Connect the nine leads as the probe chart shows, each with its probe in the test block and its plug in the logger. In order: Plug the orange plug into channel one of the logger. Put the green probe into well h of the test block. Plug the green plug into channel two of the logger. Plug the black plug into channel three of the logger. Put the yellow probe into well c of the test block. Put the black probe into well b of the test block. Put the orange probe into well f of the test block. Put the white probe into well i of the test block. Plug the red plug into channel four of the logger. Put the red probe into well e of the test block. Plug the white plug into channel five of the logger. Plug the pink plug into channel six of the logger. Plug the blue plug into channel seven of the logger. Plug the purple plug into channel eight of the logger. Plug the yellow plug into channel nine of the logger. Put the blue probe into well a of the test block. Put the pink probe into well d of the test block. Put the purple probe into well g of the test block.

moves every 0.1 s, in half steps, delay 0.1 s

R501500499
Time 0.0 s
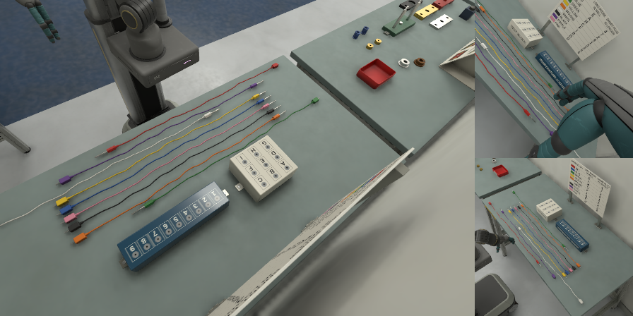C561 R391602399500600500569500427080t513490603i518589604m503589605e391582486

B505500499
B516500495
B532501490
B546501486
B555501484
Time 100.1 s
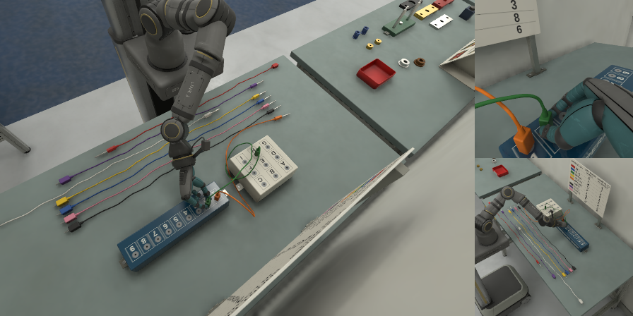C561 R496664310569566470459502409004t511528603i513551605m505538553e495593411

R497492500
R499490499
hold
hold
hold
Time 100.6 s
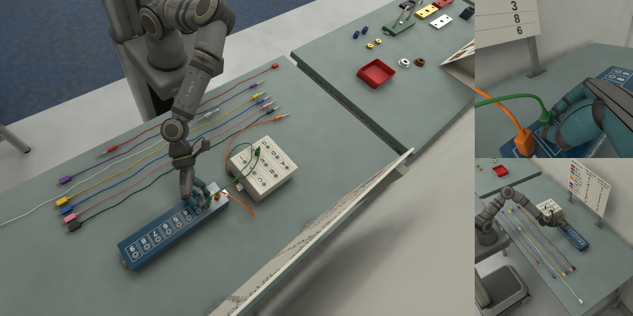C561 R496663309569566470459502409004t511528603i513551605m505538553e495593411

hold
R497498500
R496502501
hold
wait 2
R497504500
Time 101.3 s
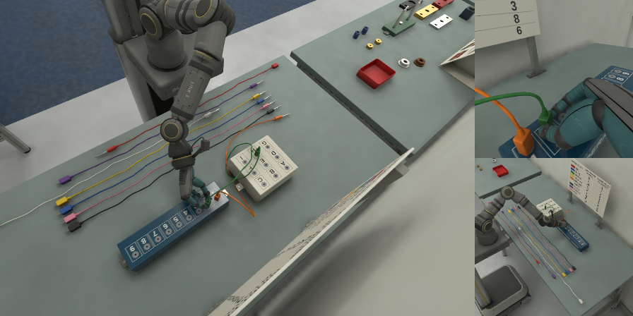C561 R496664309569566470459502409004t513528604i513551605m505538553e495593411

R497506500
Rt504523490i505477489
R499506501t502515495i503484494m500500499
Rt501516494i503483493
Rt502519493i504481492
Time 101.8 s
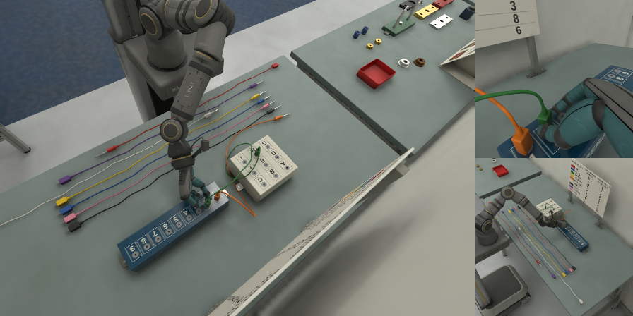C561 R496664310569565470459502409004t514528604i513551605m505538552e495593410

R500504500t502522491i504478490
Rt501525489i501475488
Rt502526488i498475486
Ri502475487
hold
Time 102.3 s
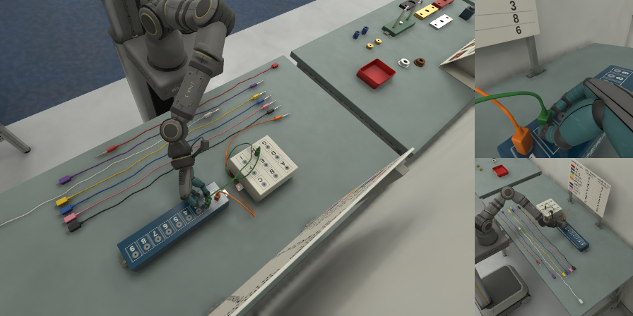C561 R496664309569565470459502409004t514528604i513551605m505538552e495593410

hold
R500508500
R500510500
R499514501
hold
R500514503
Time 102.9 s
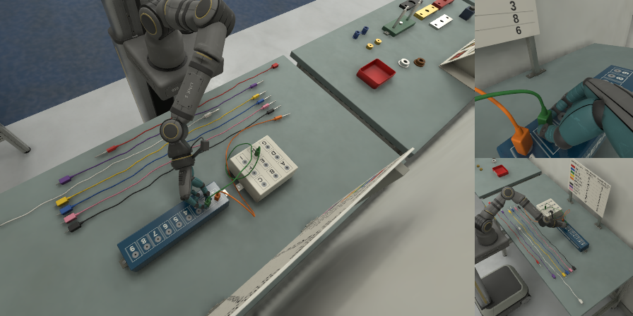C561 R496664309569565469459501409004t515528604i514550605m505538552e496594410

hold
R501512501
hold
hold
R501506501e504506502
